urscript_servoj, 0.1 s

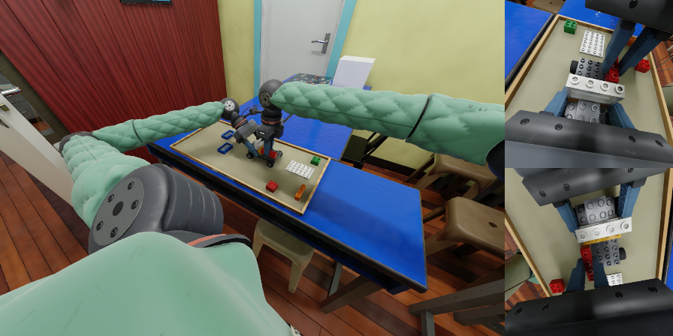R joints 98 -19 -92 88 97 -85 -4, 455 467 823, 0 0 -100, 93 36 0, 14. L joints 120 114 -119 126 122 -68 118, 465 524 792, 27 -71 -65, -93 -36 0, 63. Torso joints 453. Camera 105 77 1217, 42 60 -68, 82 -58 0
servoj([1.7099, -0.3393, -1.6038, 1.5409, 1.7002, -1.4884, -0.0700]) # right
rq_move(221) # right
servoj([2.0899, 1.9969, -2.0751, 2.1936, 2.1216, -1.1902, 2.0679]) # left
rq_move(108) # left
set_torso([0.453])

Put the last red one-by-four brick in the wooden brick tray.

servoj([1.7119, -0.3310, -1.5991, 1.5808, 1.6997, -1.4887, -0.0382]) # right
rq_move(254) # right
servoj([2.0902, 1.9969, -2.0755, 2.1932, 2.1230, -1.1903, 2.0676]) # left
rq_move(132) # left
